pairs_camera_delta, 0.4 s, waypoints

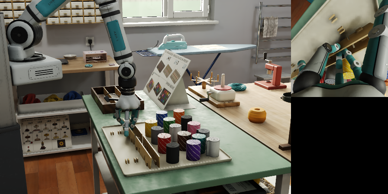R -73 128 1508, 1 96 29, 96 -9 27, 3, tips 0 -10 147, 111 -36 131, 6 7 150, -7 7 150, -113 -37 129. Base. Camera 1396, -1 -96 -28

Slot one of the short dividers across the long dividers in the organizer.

position x=+0 y=+0 z=+0 grip=+16 thumb thumb_x=+0 thumb_y=+28 thumb_z=-22 index index_x=-9 index_y=+3 index_z=+7 middle middle_x=-18 middle_y=-22 middle_z=-22 ring ring_x=+16 ring_y=-21 ring_z=-23 little little_x=+9 little_y=+3 little_z=+7 | base forward=+0 left=+0 turn_left=+0.0
